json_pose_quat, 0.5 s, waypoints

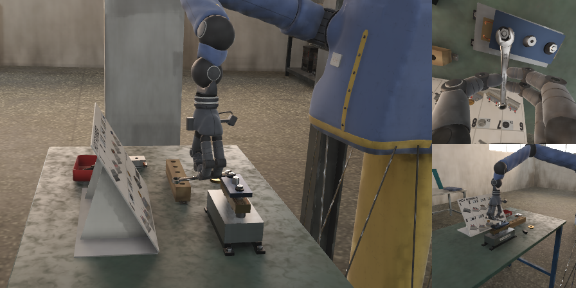R 694 192 140, 1 9 -100, 0 100 9, 5, tips 0 -14 158, 15 14 161, -15 14 162. Base. Camera 1184 1356 604, -39 -88 -29, -92 39 5
{"arm": {"position": [0.694, 0.192, 0.140], "rotation": [0.003, 0.002, 0.999, 0.044], "gripper": 0.005, "thumb": [0.000, -0.014, 0.158], "index": [0.015, 0.014, 0.161], "middle": [-0.015, 0.014, 0.162]}, "base": [0.000, 0.000, 0.000]}

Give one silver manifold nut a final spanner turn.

{"arm": {"position": [0.692, 0.174, 0.140], "rotation": [0.005, 0.123, 0.991, 0.043], "gripper": 0.000, "thumb": [0.000, -0.002, 0.151], "index": [0.015, 0.001, 0.154], "middle": [-0.015, 0.004, 0.158]}}
